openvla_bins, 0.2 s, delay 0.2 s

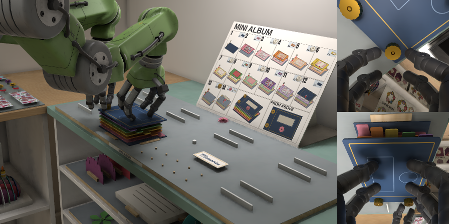R -78 -4 1239, -21 78 58, -82 18 -54, 37, tips 18 -26 146, 18 26 146, -18 26 147, -18 -26 147. L -188 -26 1310, -8 94 33, -15 32 -94, 31, tips 18 23 146, 18 -23 146, -18 -23 147, -18 23 146. Base. Camera 1277, 1 -95 -32

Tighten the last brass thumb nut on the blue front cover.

128 128 128 128 128 128 78 128 128 128 128 128 129 128 128 128 128 128 128 130 130 123 128 50 102 62 128 128 128 128 128 128 128 128 128 128 128 128 128 128 128
